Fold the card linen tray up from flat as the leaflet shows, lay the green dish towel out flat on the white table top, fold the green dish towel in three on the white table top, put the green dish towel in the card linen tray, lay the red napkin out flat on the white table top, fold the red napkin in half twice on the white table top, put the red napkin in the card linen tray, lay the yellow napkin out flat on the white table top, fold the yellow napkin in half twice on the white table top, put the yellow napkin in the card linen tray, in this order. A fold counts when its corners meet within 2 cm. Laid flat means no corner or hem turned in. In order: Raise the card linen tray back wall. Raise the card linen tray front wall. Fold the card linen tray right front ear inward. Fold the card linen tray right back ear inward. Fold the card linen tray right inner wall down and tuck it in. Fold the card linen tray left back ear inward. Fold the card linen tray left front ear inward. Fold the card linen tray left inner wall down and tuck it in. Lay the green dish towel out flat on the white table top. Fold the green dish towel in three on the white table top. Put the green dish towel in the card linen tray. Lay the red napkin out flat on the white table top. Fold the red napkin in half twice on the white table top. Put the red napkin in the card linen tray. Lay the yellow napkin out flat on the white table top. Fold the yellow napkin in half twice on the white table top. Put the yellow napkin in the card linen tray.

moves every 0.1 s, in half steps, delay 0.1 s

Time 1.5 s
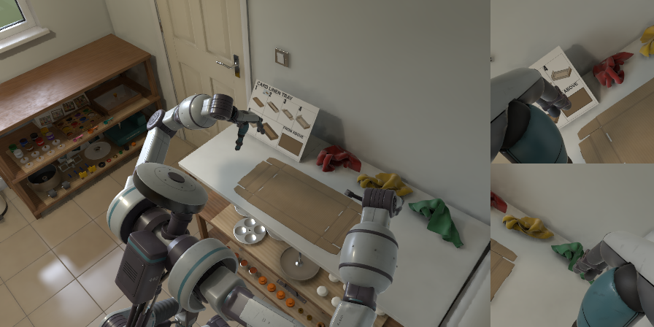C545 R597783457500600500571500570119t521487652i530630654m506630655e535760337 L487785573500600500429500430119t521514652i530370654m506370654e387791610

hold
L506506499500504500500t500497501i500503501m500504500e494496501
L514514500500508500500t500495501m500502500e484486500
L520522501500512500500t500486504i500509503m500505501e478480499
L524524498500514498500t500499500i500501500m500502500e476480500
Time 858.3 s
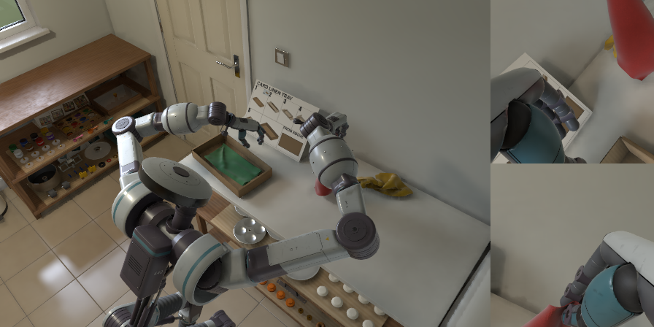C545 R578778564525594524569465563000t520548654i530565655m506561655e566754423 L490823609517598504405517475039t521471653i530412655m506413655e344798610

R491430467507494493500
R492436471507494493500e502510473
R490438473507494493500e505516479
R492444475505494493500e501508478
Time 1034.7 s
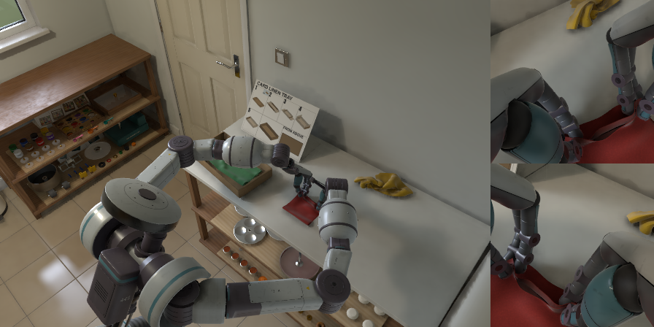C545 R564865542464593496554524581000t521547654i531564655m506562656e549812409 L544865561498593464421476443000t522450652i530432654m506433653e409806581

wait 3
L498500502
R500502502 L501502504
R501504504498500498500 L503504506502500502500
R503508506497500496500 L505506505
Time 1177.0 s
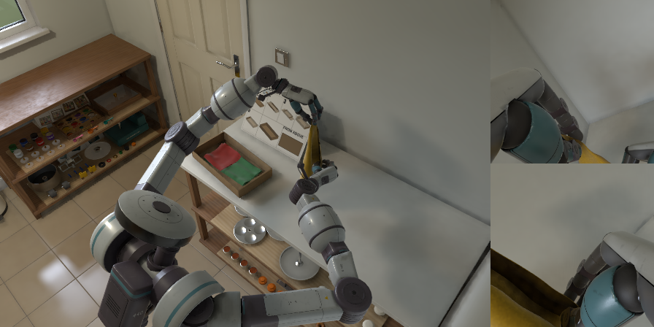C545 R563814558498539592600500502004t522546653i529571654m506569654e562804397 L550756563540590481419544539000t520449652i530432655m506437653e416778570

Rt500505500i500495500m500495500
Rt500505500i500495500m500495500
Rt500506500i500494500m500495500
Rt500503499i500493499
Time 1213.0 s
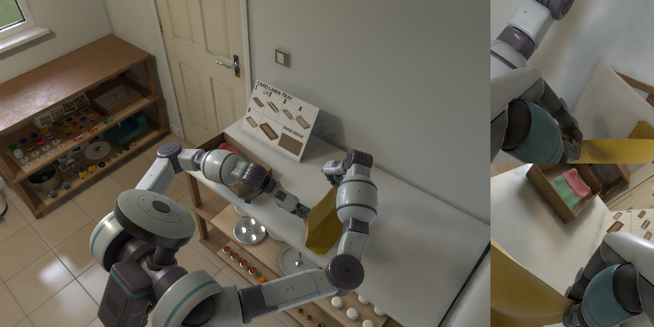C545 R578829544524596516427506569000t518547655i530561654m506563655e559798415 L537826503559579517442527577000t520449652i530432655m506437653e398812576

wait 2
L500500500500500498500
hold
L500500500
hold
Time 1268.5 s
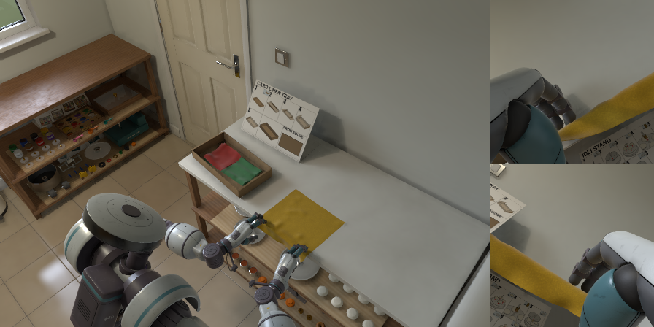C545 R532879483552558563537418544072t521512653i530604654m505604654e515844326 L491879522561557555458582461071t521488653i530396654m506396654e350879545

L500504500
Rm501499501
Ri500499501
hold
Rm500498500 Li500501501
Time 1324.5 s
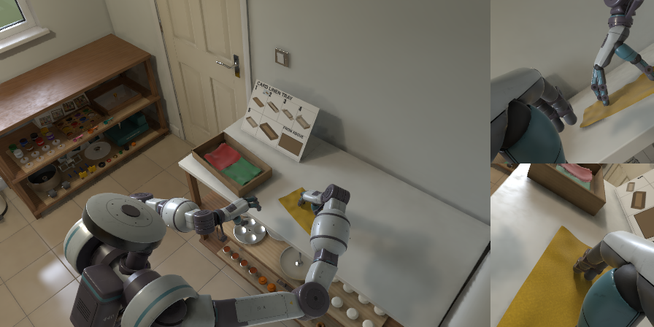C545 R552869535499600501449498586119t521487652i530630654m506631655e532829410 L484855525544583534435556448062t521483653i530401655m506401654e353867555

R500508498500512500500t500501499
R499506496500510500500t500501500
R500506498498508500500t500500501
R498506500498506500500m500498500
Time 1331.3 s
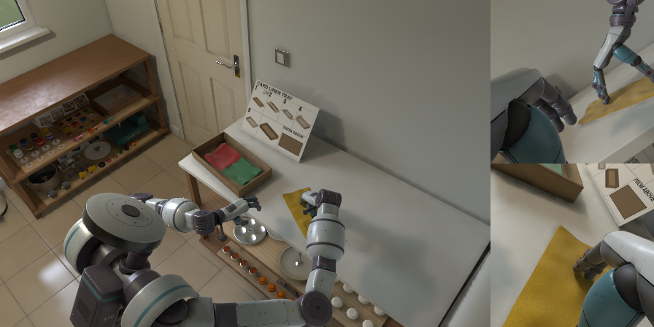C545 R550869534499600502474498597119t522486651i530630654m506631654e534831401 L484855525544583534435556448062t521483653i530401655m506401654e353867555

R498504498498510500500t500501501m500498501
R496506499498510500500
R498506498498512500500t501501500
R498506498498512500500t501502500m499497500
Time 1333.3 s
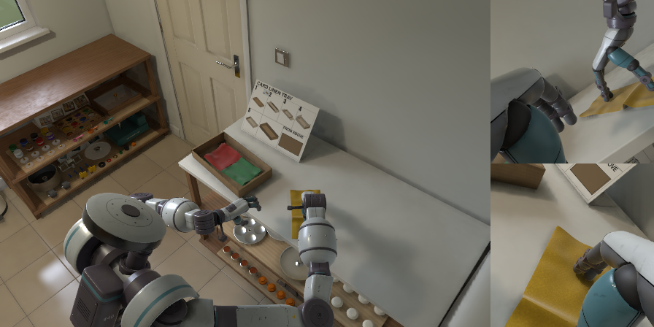C545 R547869534500600502513498599118t522491652i530630654m506631654e534832395 L484855525544583534435556448062t521483653i530401655m506401654e353867555

R496506501498512500500
R496506501500512500500
R498506500500512500500
R498506500498512500500
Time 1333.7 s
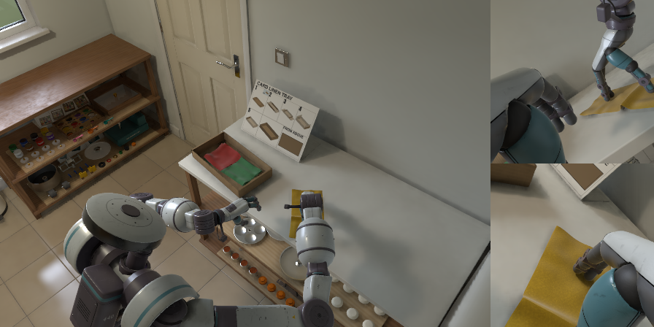C545 R546869534500600502521498598119t522491652i530630654m506630654e534832395 L484855525544583534435556448062t521483653i530401655m506401654e353867555

R496506501498512500500
R496506501498512500500
R498506498500512500500
R498506498500512500500
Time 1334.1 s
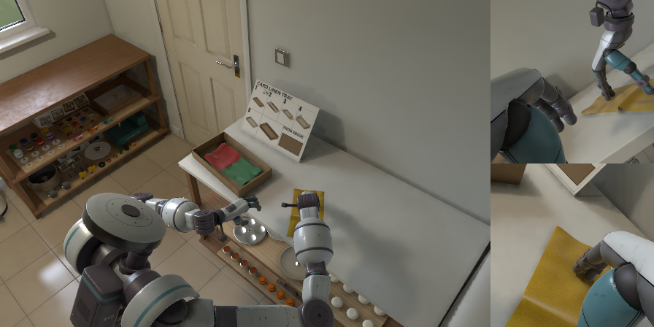C545 R546869534501600501529498596119t522491652i530630654m506630654e534833395 L484855525544583534435556448062t521483653i530401655m506401654e353867555

R496504501498512502500m499498500
R494506501498510502500m499499500
R496506501500510500500
R498506500500512500500t501500500
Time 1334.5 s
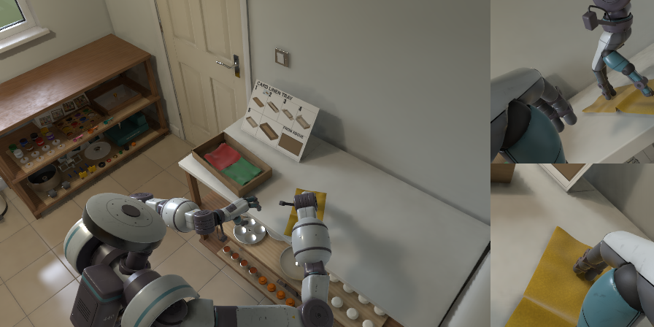C545 R545869534500600501536499593118t522491652i530630654m505630654e534833396 L484855525544583534435556448062t521483653i530401655m506401654e353867555

R498504500498512500500
R498506500498510500500
R498506500500508500500
Rm500499501
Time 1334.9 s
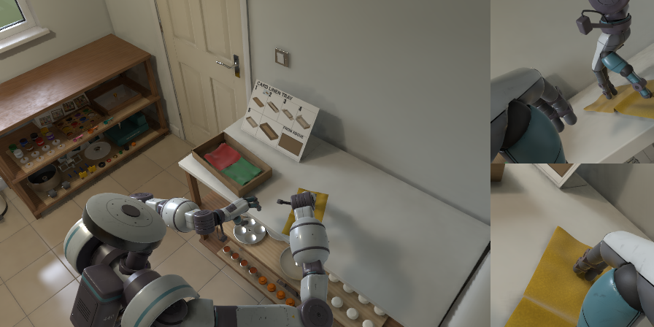C545 R545869534500600501543499590118t522491652i530630654m505630654e533834396 L484855525544583534435556448062t521483653i530401655m506401654e353867555

Rt501501500
hold
hold
Rt501500500
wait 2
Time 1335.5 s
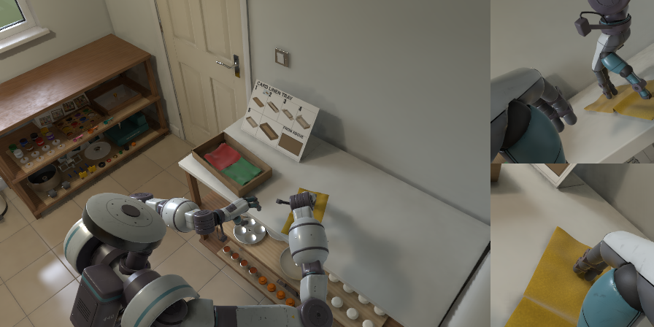C545 R545869534501600502545498589118t523491652i530630654m506630655e533834396 L484855525544583534435556448062t521483653i530401655m506401654e353867555

Rm501500500
hold
hold
hold
Rt500501500
hold
hold
Rm500501500
hold
hold
hold
hold
Rt499500500
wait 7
Rm500500499
hold
Rt500501500
hold
Rm500499501
hold
hold
hold
hold
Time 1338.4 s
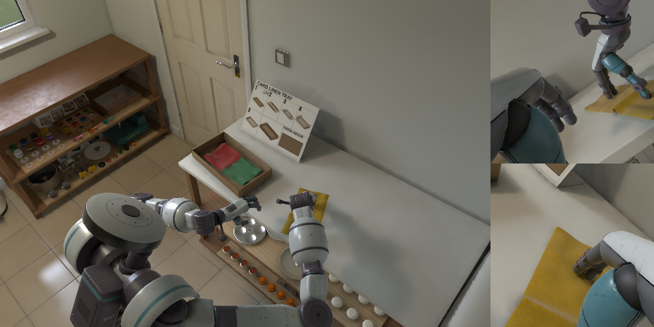C545 R545869534501600502545498589119t522491651i530630654m506630654e533834396 L484855525544583534435556448062t521483653i530401655m506401654e353867555

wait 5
Rm499499501
hold
hold
Rm500499501
hold
hold
hold
Rm500499500
Rt501500500
Rm501500499
hold
R500506498498502502500
R502504498498504502500
R502506498498506500500
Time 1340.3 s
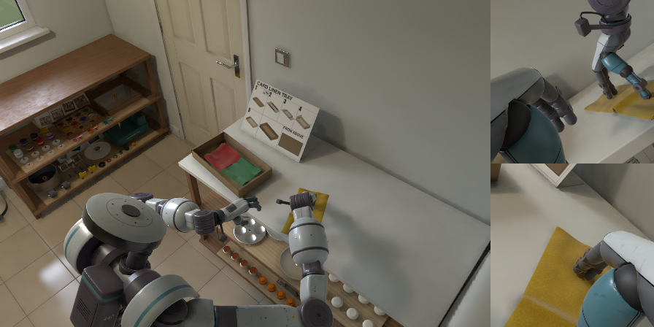C545 R545869534501600502545498589119t522491651i530630654m506631654e533834396 L484855525544583534435556448062t521483653i530401655m506401654e353867555

R502506498498508500500
R501506496498510500500
R503506495498510500500m499498501
R503506495498510500500
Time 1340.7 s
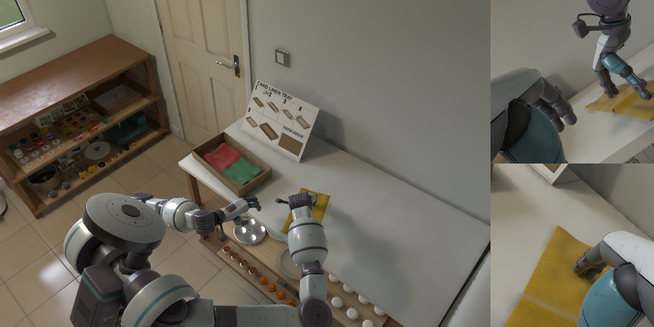C545 R545869534501600501549498587119t522491651i530630654m507631654e533834396 L484855525544583534435556448062t521483653i530401655m506401654e353867555

R503506495500510502500t500500501
R501506494498510502500m499498501
R501506494498512500500
R501506496498512500500m499498501
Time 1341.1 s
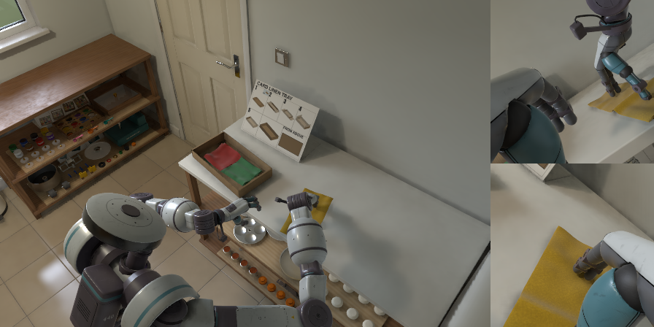C545 R546869533501600502555498583119t522491652i530630654m506631654e533835396 L484855525544583534435556448062t521483653i530401655m506401654e353867555

R501506496498510500500t500500499
R503506495498510500500
R503506495500510502500m499498500
R501506496500510502500
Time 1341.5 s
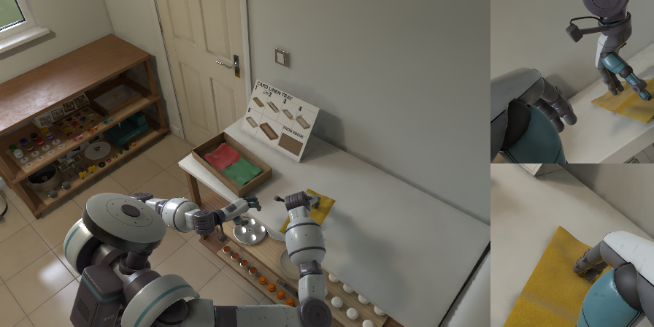C545 R546869532501600501561498579118t522491651i530630654m506631655e533835397 L484855525544583534435556448062t521483653i530401655m506401654e353867555

R501506494498510500500t500496501
R501506494498510500500
R501506496498510502500t500496500
R501506496498510500500t500499499
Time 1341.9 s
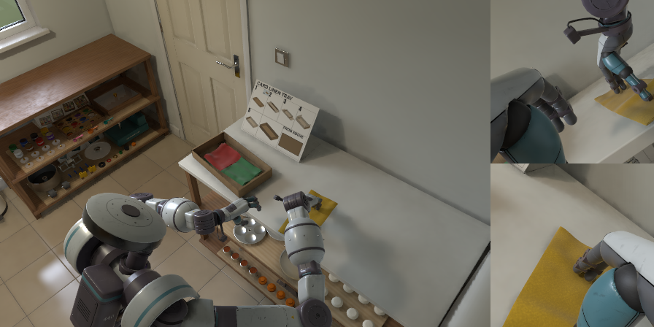C545 R546869531501600502566498575119t522488652i530630654m505629655e533836397 L484855525544583534435556448062t521483653i530401655m506401654e353867555

R501506494498510500500m500499500
R501506494500510500500
R501504496500510502500t501501500
R499504496498508502500t501502500
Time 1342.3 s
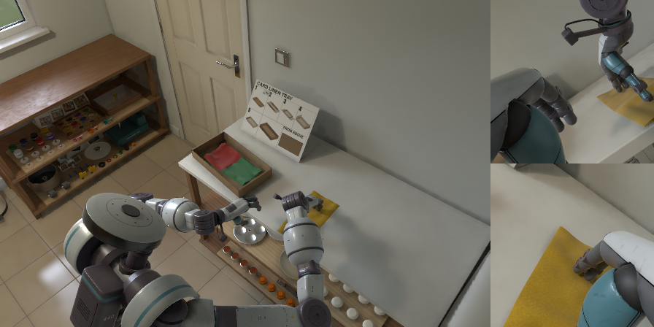C545 R546869530501600502571498570119t521487651i530630654m505630654e532836397 L484855525544583534435556448062t521483653i530401655m506401654e353867555

R500506498498508500500t501502500
R500506498t500499501m500499501
Rt500499501
Rt500498500
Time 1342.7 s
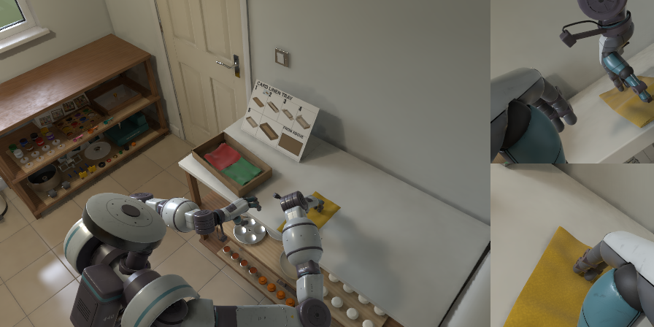C545 R547869530501600501574498567119t522488652i530630654m505630654e532836397 L484855525544583534435556448062t521483653i530401655m506401654e353867555

hold
hold
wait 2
R497506496m501500500
R497506494t500499500
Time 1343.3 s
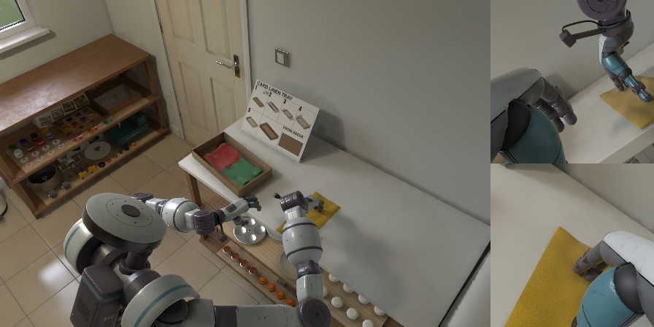C545 R547869530501600501574498567119t522486652i530630654m506630655e532836397 L484855525544583534435556448062t521483653i530401655m506401654e353867555

R495506495
R493506493m500499500
R493506493m499499500
R493506491
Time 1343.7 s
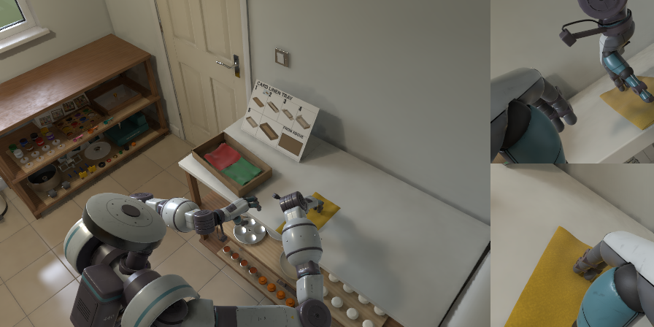C545 R546869529501600501575498567119t521486652i530630654m507631654e532837397 L484855525544583534435556448062t521483653i530401655m506401654e353867555

R491506491
R491506491m500498500
R491506491m500498500
R490506489
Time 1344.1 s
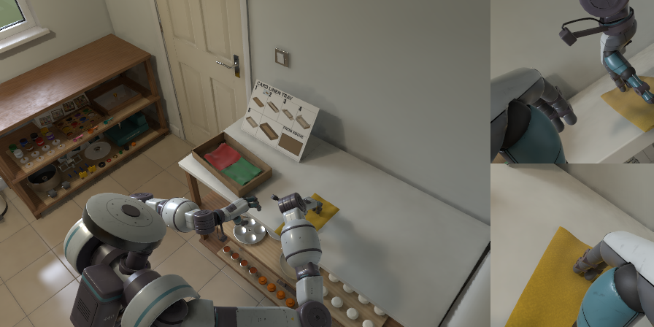C545 R544869527501600501575498567119t521486652i530630654m506631654e532837395 L484855525544583534435556448062t521483653i530401655m506401654e353867555

R490506489
R491506491
R493506491t500501500
R493506493
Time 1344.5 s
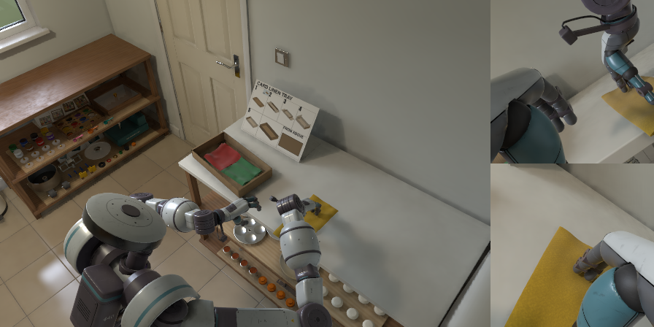C545 R542869525501600501575498567119t521486652i530630654m506630654e532837394 L484855525544583534435556448062t521483653i530401655m506401654e353867555

R493506493
R493506493
Rt500499500m500498501
hold
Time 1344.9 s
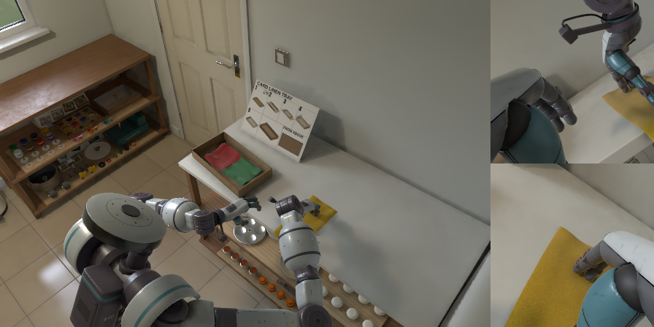C545 R541869524501600501575498567119t521487652i530630654m506631654e532838392 L484855525544583534435556448062t521483653i530401655m506401654e353867555

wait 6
Rt501500500
hold
hold
hold
hold
Rt501501500
hold
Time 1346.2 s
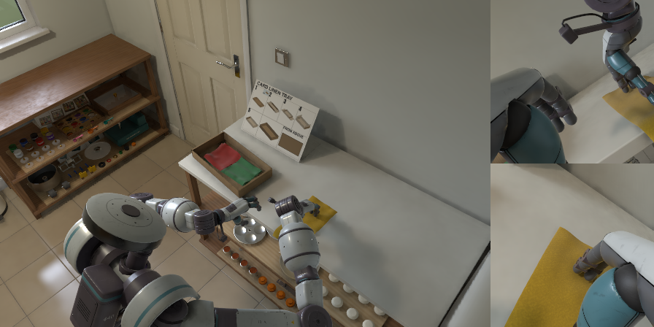C545 R541869524501600501574498567119t521486652i530630654m506630655e532838392 L484855525544583534435556448062t521483653i530401655m506401654e353867555

Rt501502500
hold
Rt500503501
hold
Rt500503501
Rt500503500
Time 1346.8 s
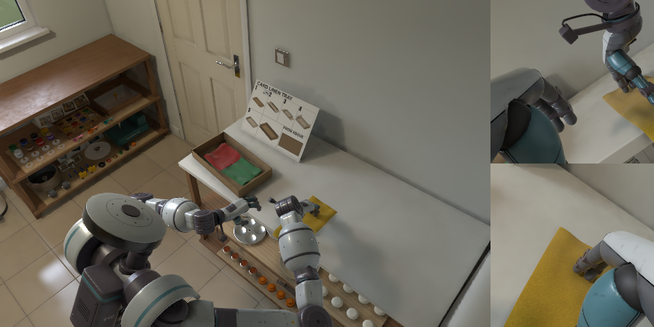C545 R541869524501600501575498567119t522487652i530630654m506631655e532838392 L484855525544583534435556448062t521483653i530401655m506401654e353867555

Rt501504500
Rm501497500
hold
Rt500502501
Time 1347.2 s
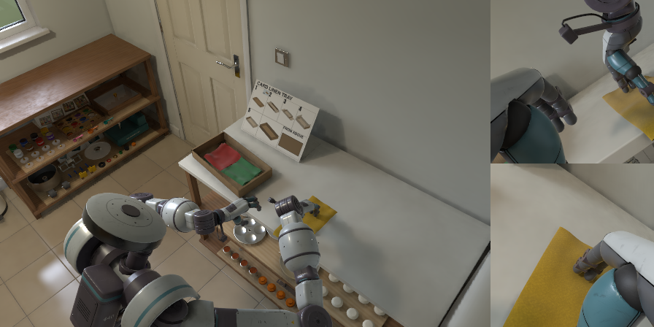C545 R541869524501600501575498567119t522490652i530630654m506630654e532838392 L484855525544583534435556448062t521483653i530401655m506401654e353867555

hold
hold
Rm500499501
Rt500501500
R500506500m499499501
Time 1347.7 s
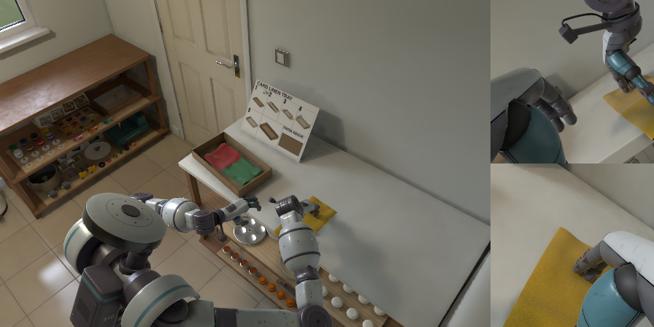C545 R541869524501600501575498567118t522491652i530630654m506629655e532838392 L484855525544583534435556448062t521483653i530401655m506401654e353867555

hold
hold
Rm499500500
hold
hold
hold
hold
hold
Rm500501500
hold
hold
hold
hold
Rm501500500
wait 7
Rm500501500
Rt499501500
hold
hold
hold
Rm499500500
hold
hold
hold
hold
Rm500499501
hold
Rt501500500
hold
hold
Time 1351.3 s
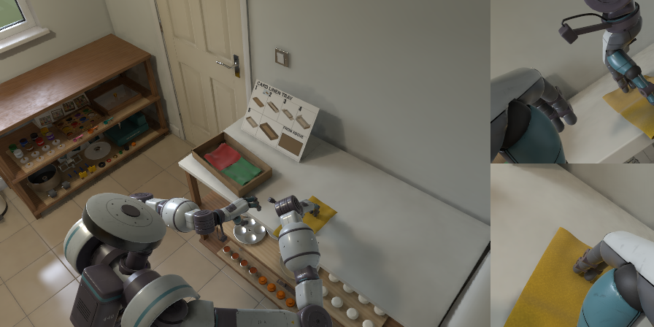C545 R541869524501600501574498567119t522491652i530630654m506630655e532838392 L484855525544583534435556448062t521483653i530401655m506401654e353867555

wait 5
Rm501500500
hold
R500506500
R498506498
R495506497
R495504495m500499500
R495504495
R495504495
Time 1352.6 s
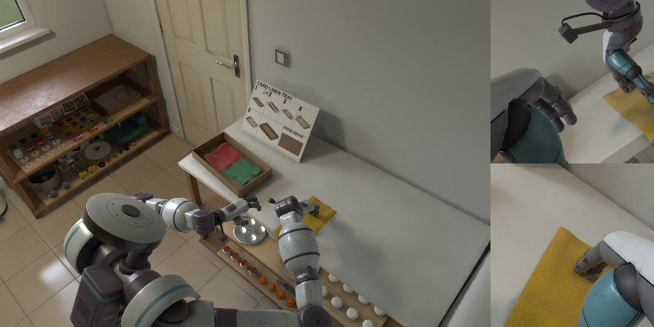C545 R540869523501600501575498567119t522491652i530630654m506631654e532838392 L484855525544583534435556448062t521483653i530401655m506401654e353867555

R495506495
hold
Rt499500500m499498500
hold
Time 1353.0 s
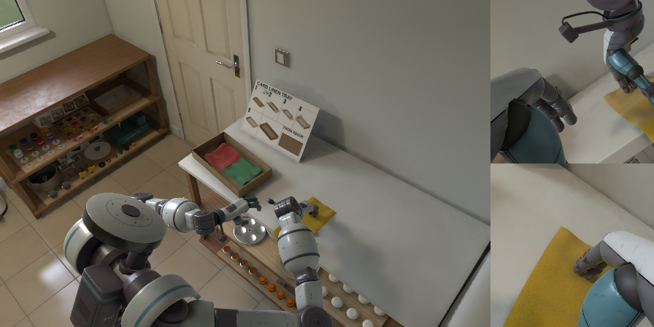C545 R540869522501600501575499567118t522492652i530630654m506630654e532838391 L484855525544583534435556448062t521483653i530401655m506401654e353867555

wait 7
Rm500498501
hold
hold
hold
Rt501500500
hold
hold
hold
hold
hold
hold
Rt500500499
hold
Rt500501500m501498500
Rt499500500
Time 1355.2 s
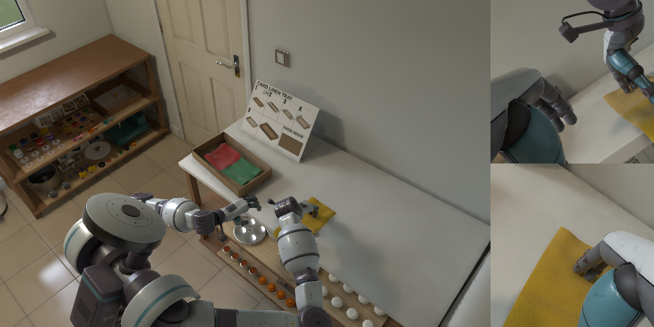C545 R540869522501600501574498567118t522491651i530630654m506630655e532838391 L484855525544583534435556448062t521483653i530401655m506401654e353867555

hold
Rm500499501
hold
hold
hold
hold
hold
Rm500499500
hold
Rt501500500
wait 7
Rm499499500
hold
Rt500500501
hold
hold
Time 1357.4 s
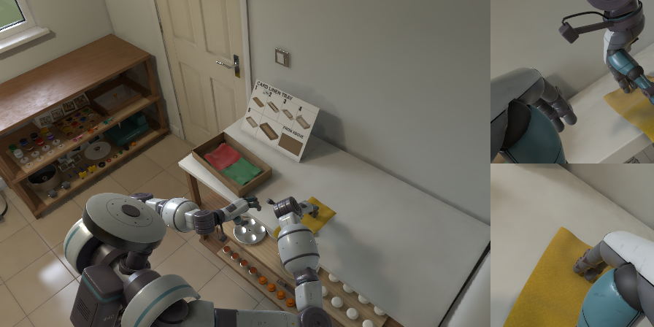C545 R540869522501600501574498567118t522491651i530630654m505630654e532838391 L484855525544583534435556448062t521483653i530401655m506401654e353867555

hold
Rt500500499
Rm500499501
Rt500501500
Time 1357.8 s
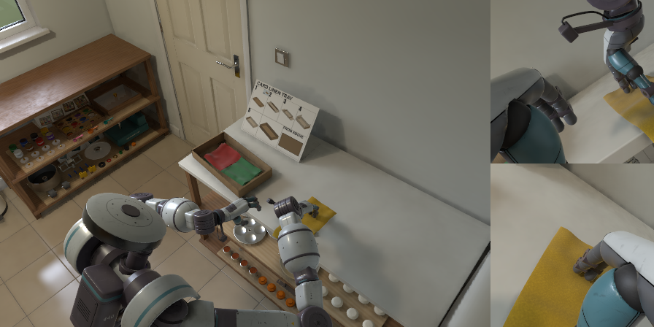C545 R540869522501600501574499567118t522492652i530630654m505630654e532838391 L484855525544583534435556448062t521483653i530401655m506401654e353867555

Rm501499501
R500500498t499505502i500496501m501494500 L502502498
R502484498t500503501i500498501m501495500 L509504491500500498500
R502470498t499504501i500497501m500493500 L514506484501502496500
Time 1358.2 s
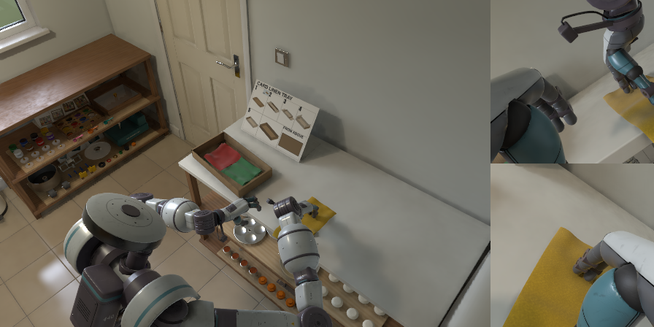C545 R539869522501600501575498567113t522493653i530627654m506627655e532838391 L484856525544583534435556448062t521483653i530401655m506401654e354867555

R499466496502498500500t499498501m500499500 L515506481
R495474493506496497500t499499501i500499500m500498500 L512506484499502496500
R492482485508492497500t500499500 L512506486499502496500
R486486476510490497500t500502500i500499500m500498500 L514508486500504498500
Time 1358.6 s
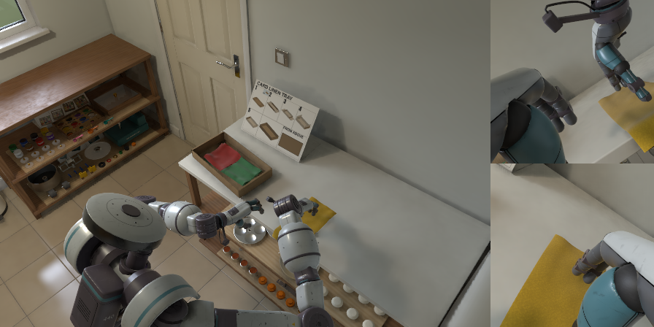C545 R539863521502600504573496568111t521493654i530626655m506624655e533836390 L487857521547582534436558449062t521483653i530401655m506401654e356870552

R482484464512488496500t500502499i500495500m500496500 L514510488500504498500e506502499
R477482453511488494500t500503500m500495500 L515512490499504496500
R473484445513486494500t500503500i500496500m500495500e500490417 L513512490499504496500
R471486442513486494500t500504500i500495500m500495500e496488410 L514514488499504496500
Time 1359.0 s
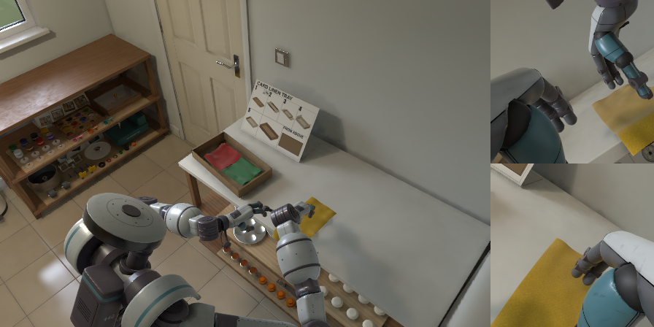C545 R535859514506599512567487573103t521496653i530621655m506619655e533836379 L490859519549581532436559451062t521483653i530401655m506401654e357871552

R473490439514486496500m500495500e491488404 L516514487499504496500
R475496441516486496500t500505500i500494500m500495500e488490405 L518516485499504496500
R482502450517486493500i500496500m500495500 L518514485497506496500
R485508458517488493500t500504500i500496500m500495500 L520516483497506496500t500501500i500499500
